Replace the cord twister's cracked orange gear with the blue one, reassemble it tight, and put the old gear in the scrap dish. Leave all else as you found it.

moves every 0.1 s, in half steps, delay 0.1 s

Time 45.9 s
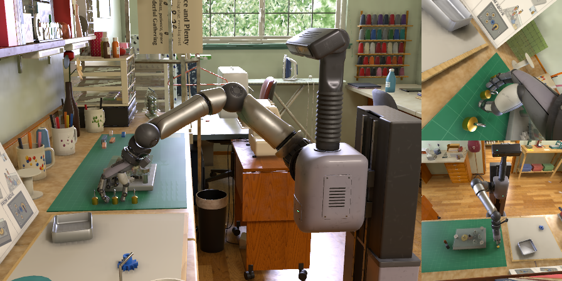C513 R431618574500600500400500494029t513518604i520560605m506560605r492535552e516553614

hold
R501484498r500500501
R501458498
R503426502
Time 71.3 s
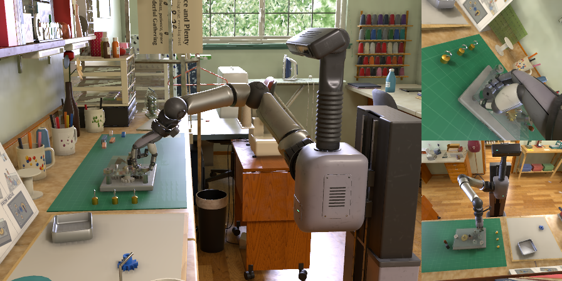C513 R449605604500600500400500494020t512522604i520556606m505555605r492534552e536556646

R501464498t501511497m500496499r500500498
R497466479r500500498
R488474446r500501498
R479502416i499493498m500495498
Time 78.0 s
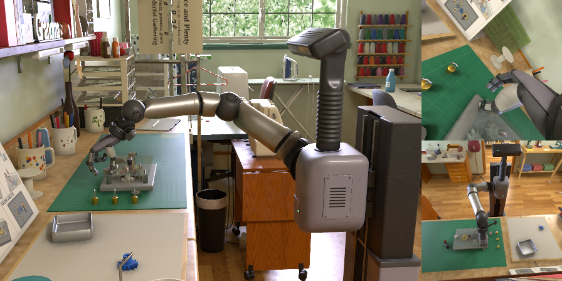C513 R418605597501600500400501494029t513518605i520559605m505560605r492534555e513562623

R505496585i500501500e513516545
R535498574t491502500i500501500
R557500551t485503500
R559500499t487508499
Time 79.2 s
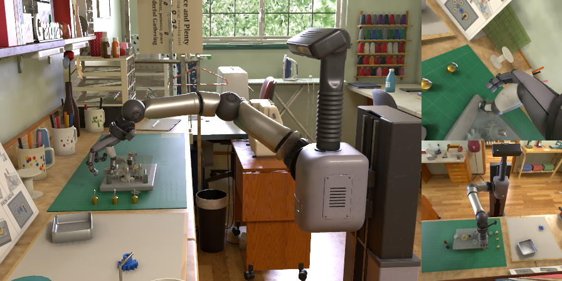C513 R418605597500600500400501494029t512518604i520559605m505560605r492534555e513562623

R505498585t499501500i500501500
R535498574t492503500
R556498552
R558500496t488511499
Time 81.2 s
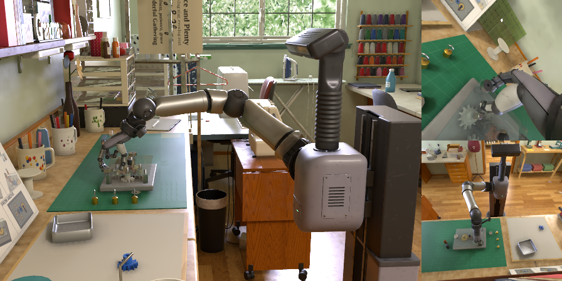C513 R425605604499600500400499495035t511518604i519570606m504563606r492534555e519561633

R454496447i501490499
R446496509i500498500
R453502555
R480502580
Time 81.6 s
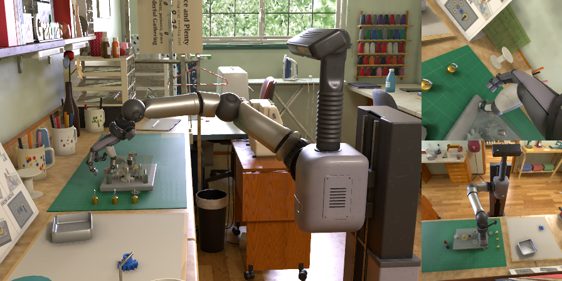C513 R418605597500600500400501494029t512518604i520559605m505560605r492534555e513562624

R504496584i500501500
R535498574t492503500e537498563
R555498554t487507500e551484571
R558500496t489510499e547476548
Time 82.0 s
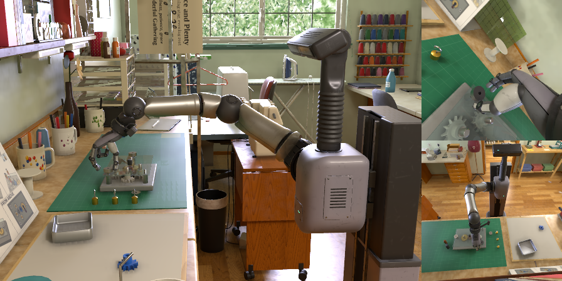C513 R419605608500600500400500494034t517514605i520560605m505560605r492534555e513565628

R548498443t497503500e527472513
R526496411e502478479
R501498405t501499500
R474498420i502489499
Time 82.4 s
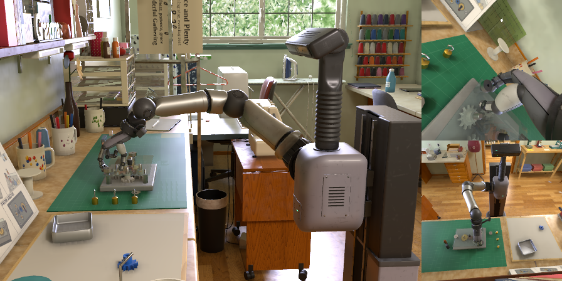C513 R425605604499600500400500495035t512519605i519570606m504563606r492534555e519561633

R453496449i501490499
R446496509i500498500
R454502554
R480500580i500502500
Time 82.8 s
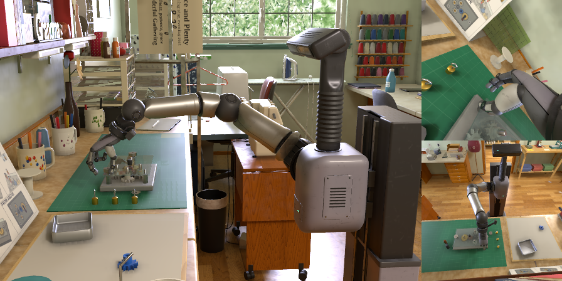C513 R418605597501600500400501494029t512518604i520559605m505560605r492534555e512563624

R505498585
R534498576t492503500i500501500
R557500551e551486571
R559500494t491507499
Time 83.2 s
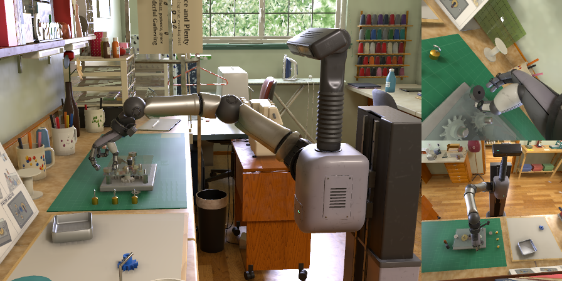C513 R419605609500600500400500494032t516515605i520561605m505560605r492534555e513565628

R547498447t497502500
R509496441t499500500
R477498458t501499500
R475498473i501490499
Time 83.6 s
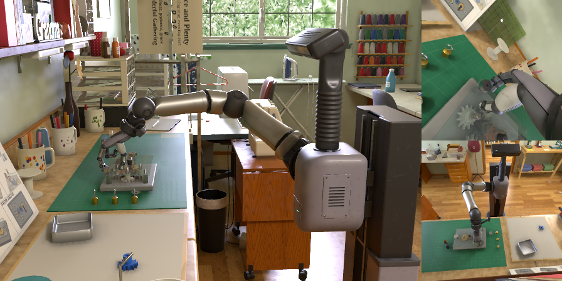C513 R424605604500600500400500494033t512518605i519568606m505560605r492534555e519561633

R484498492i500492499
Ri500498500
Ri500501500
hold
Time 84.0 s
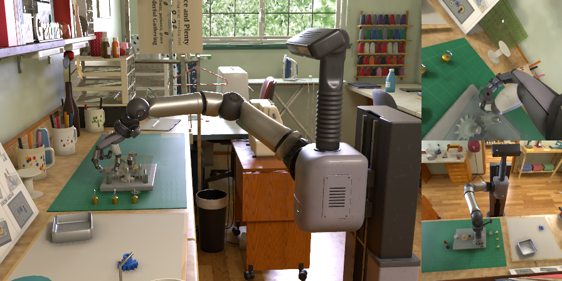C513 R421605603500600500400500494029t512518604i520559605m505560605r492534555e515563629

hold
hold
Rt500504500i500497500m500496500
Rt500505500i500496500m500495500
Rm500495500
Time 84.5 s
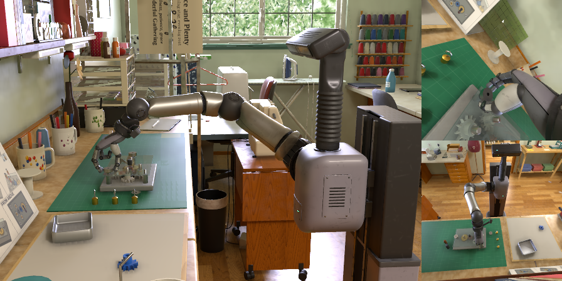C513 R421605602500600500400500494029t512518604i520560605m505560605r492534555e515563629

Rt500499500i500496500m500495500
Rm500499500
Ri500496501
Ri500496500
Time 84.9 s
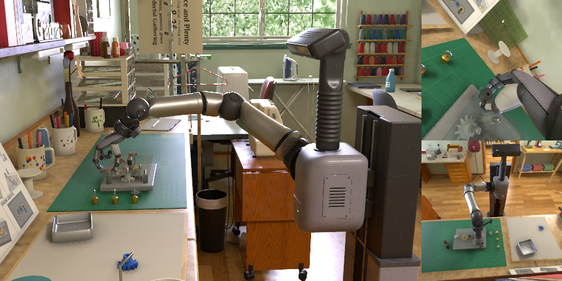C513 R421605602500600500400500494024t512519605i520556605m505555606r492534555e515563629

Rt501505499i500500499m500497499
Rt501510498i499498498m500495498r500500498
hold
Rt501510498i499496499m500495498r500500497
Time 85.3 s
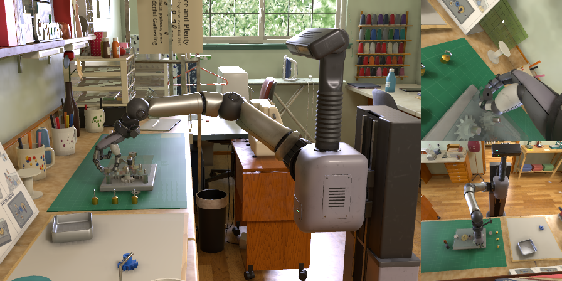C513 R421605602500600500400500494022t513520604i520555605m505554605r492534555e515563629

hold
R502494497r500500498
R502486497t500509498r500500498
R502476497r500500498
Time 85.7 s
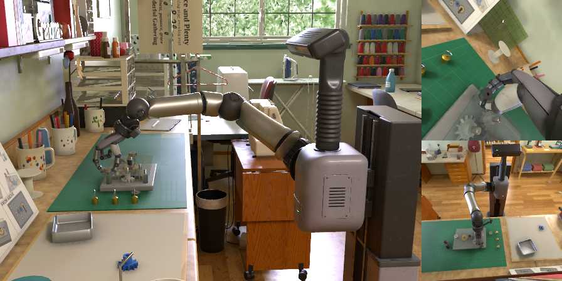C513 R421605602500600500400500494021t513521604i519555605m505554605r492534552e515563629

R502466497
R500462493r500500498
R493468464
R484486431
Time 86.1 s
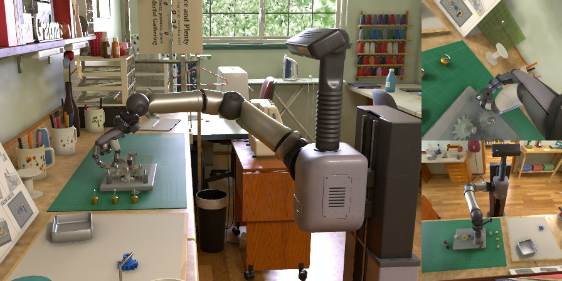C513 R421601602500600500400500494021t513521604i519555605m506554605r492534550e515561628

R478524408r500501498
R476560407
R484588431e471530471
R492594461
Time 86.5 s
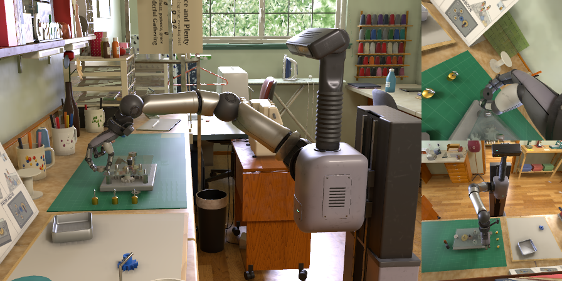C513 R418603590500600500400500494021t513521604i519555605m506554605r492535548e511562619

R500580483r499501500
R502558494
R502532497
hold
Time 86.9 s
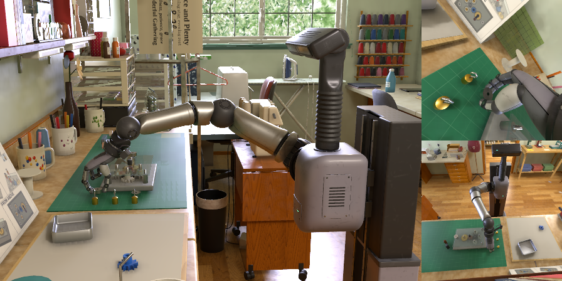C513 R417617585500600500400500494021t513521604i519555605m506554605r491536547e508566618

hold
R503500499
hold
hold
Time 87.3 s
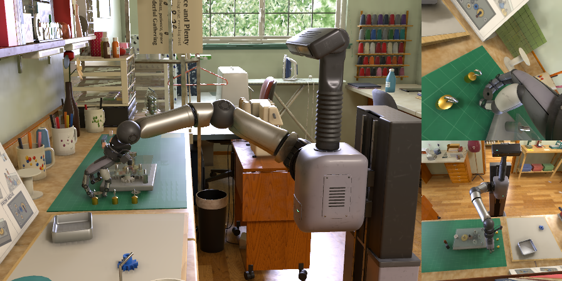C513 R417619585500600500400500494021t513521604i519555605m506554605r491536547e508567618

Rt500504499i500498499m500497499
Rt500499500i500499500m500499500
Rt500498500i500502500m500502500
Rt500498500i500503500m500503500
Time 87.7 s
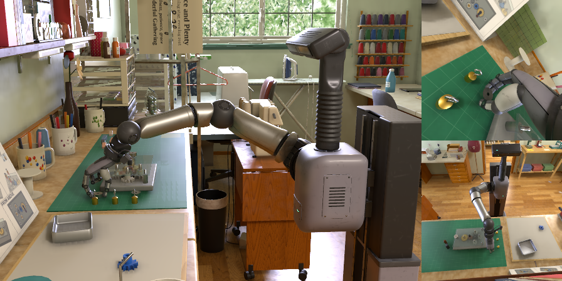C513 R417619585500600500400500494022t513520604i520555605m506554605r491536547e508567618

Rt500498500i500503500m500503500
hold
Rt500501500i500502500m500504500r500499502
Rt500501500r500499504
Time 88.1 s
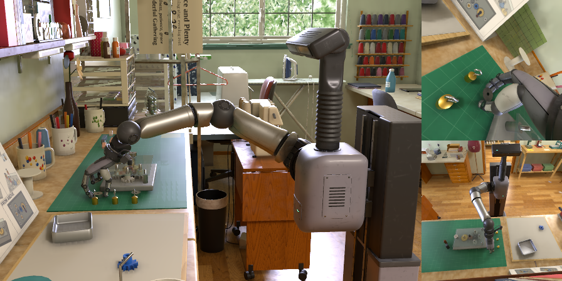C513 R417619585500600500400500494028t513517604i520558605m506557605r491536547e508567618

Rr500499504
Rr500499505
R501484498
R501458498
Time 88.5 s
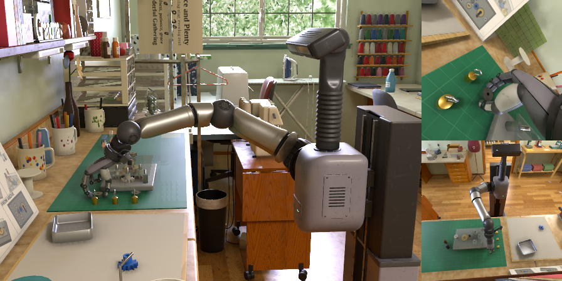C513 R417619585500600500400500494029t513518604i520560605m506561605r491534553e508567618

R504426505i500501500r501500501
R507400519
R513396545r500500501
R519410576
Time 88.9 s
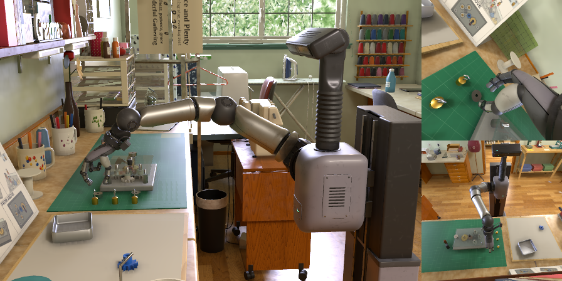C513 R417607587500600500400500494029t513518604i520560605m506561605r492534554e509564618

R526440604r500500501e534490561
R529468621e536502575
R529486628e539510579
R530494631e539512574
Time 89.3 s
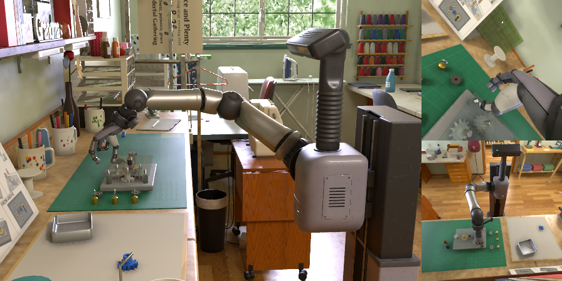C513 R421598604500600500400500494029t513518604i520561605m506561605r492534555e514561626

R529496628e538516569
R531498629
R530498631
R530498631
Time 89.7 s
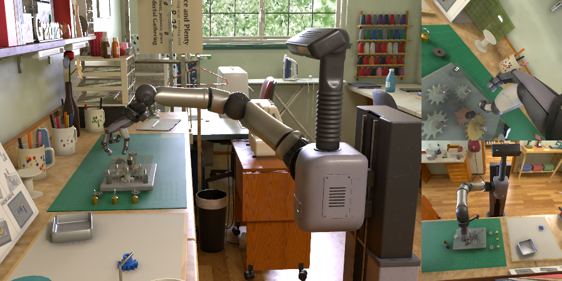C513 R425597626500600500400500494029t513518604i520561605m506561605r492534555e521564638

R530498631
R529498628
R527504614
R521514587
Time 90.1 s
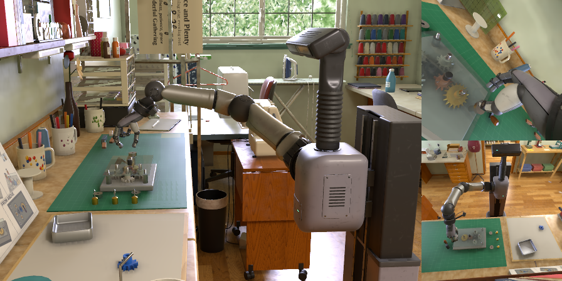C513 R430597648500600500400500494029t513518604i520561605m506561605r492534555e525567645

R514518555
R508512527
hold
hold
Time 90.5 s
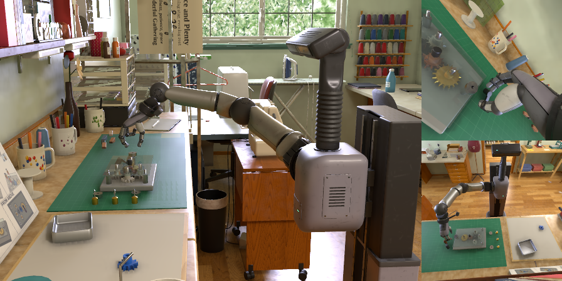C513 R432600658500600500400500494029t513518604i520561605m506561605r492534555e526570648

hold
R516520498
R528538495e536520536
R536538471
R531520444
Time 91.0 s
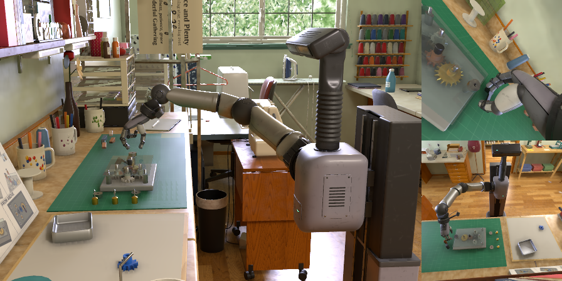C513 R433603658500600500400500494029t513518604i520561605m506561605r492534555e529571651

R517504417
R499500405
R472498413i503491500
R450496445i501488500m501493499
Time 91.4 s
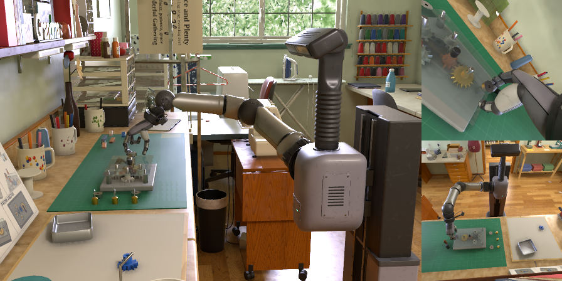C513 R436606650499600500400499496037t513518604i518570605m504567606r492534555e534571654

R446496509i501497500m500495499
R454502554i501500500
R480502580
R505498583i500501500m500501500
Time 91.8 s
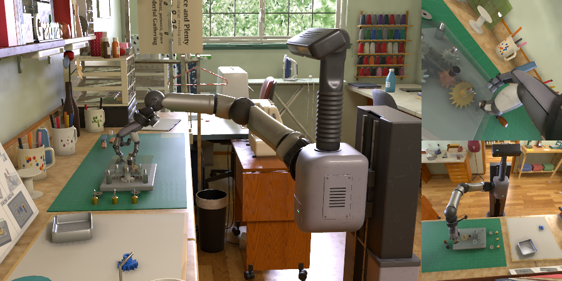C513 R428605646501600500400501494029t514518604i520559605m505560605r492534555e525570647

R535500574t492503500
R559502552t485505500e561510553
R560502497t487508499
R548496443t496502500
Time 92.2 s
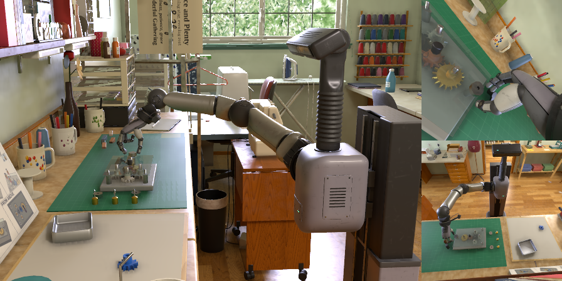C513 R431606658500600500400500494032t515516605i520560605m505561605r492534555e527572650

R523494412t500500501
R500496403t502499500
R470494412i503491500m500499500
R452494446i501489499
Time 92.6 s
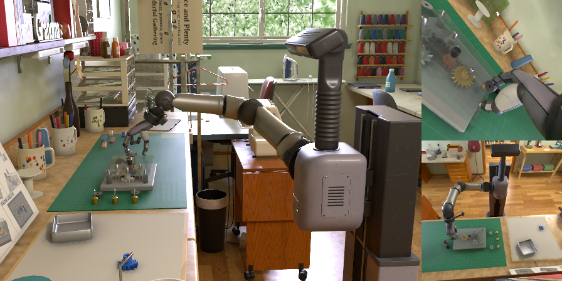C513 R436606650499600500400499495037t512518605i519569606m504567606r492534555e533571654

R446496509i500497500m501495499
R454502554i501500500
R478502579i500501500
R504498584i500501500
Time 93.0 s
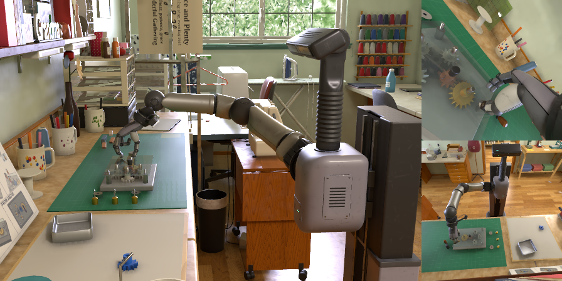C513 R428605646501600500400501494030t514517604i520559605m505560605r492534555e525570647

R536500575t492503500
R559500552t483509500e562510554
R559502494t488511499e568504553
R546496442t497503500e555500537
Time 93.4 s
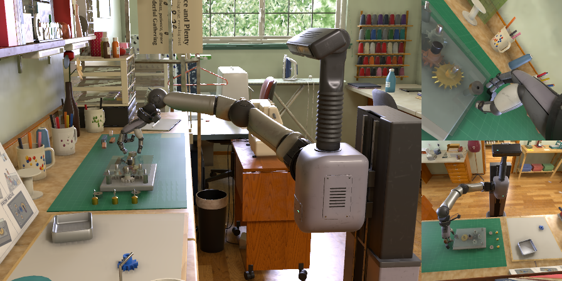C513 R431605658500600500400500494032t515516605i520560605m505560605r492534555e527572650

R523494412m500501500
R500496403t502499500
R472496416i502489499
R453496449t501499500i501490499m501492499
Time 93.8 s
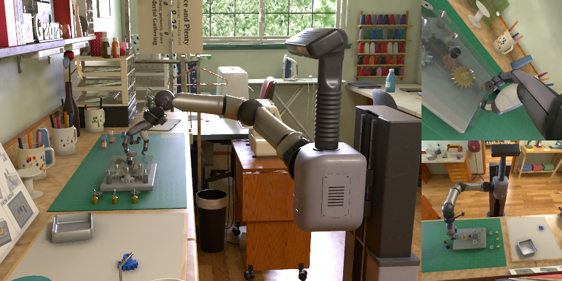C513 R435605650499600500400499495036t512519605i519568606m504568606r492534555e533571654

R446496509i500498500
R453502555
R478500579m500500501
R504498584i500501500m500501500
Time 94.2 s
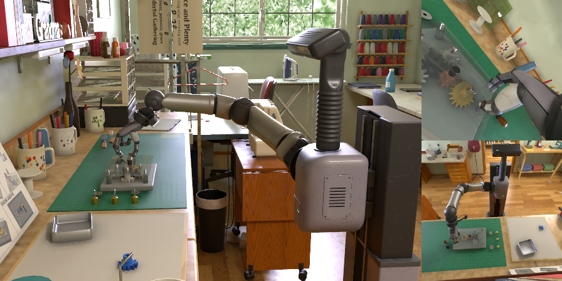C513 R428605646501600500400501494030t514517605i520560605m505560605r492534555e525570647

R535500574t492503500
R559502552t486508500
R559502494t488511499e568504553
R549496441t496503499
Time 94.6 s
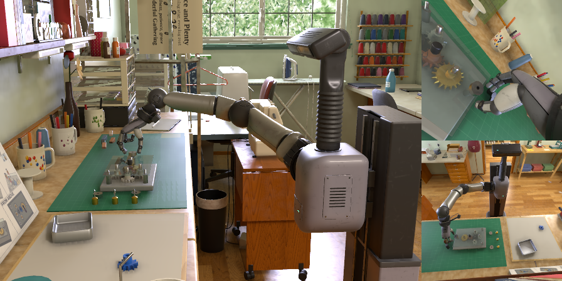C513 R431605658500600500400500494033t516515605i520561605m505561605r492534555e527572650

R523494412
R499496405t501499500
R473496419i503488499
R451496450i501490499m501492499
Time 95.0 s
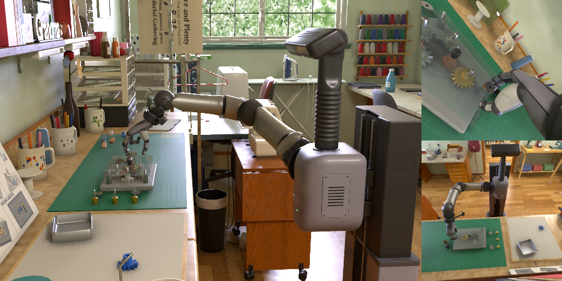C513 R435605649499600500400499495036t512519604i519568606m503568606r492534555e533571654

R446498509i500498500m501495500
R454502554t501500500m501499500
R478500579
R504496584i500501500
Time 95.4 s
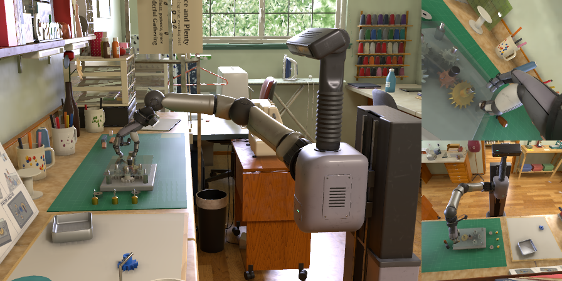C513 R428605646501600500400501494030t514517604i520560605m505560605r492534555e525571647

R535498574t492503500
R559500552t482509500e561510553
R561502495t487511499
R548498443t496503499
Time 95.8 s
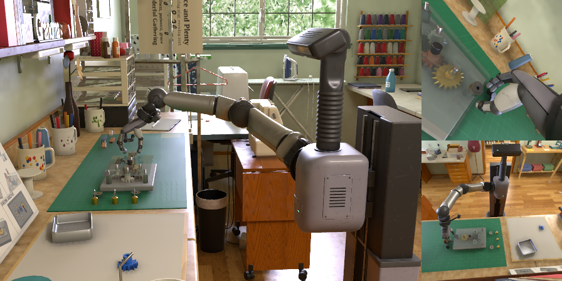C513 R431605658500600500400500494032t515516605i520560605m506561605r492534555e527572650

R523494412t501500500
R499496405
R471496418i502489499
R453496449i501489499m501492499
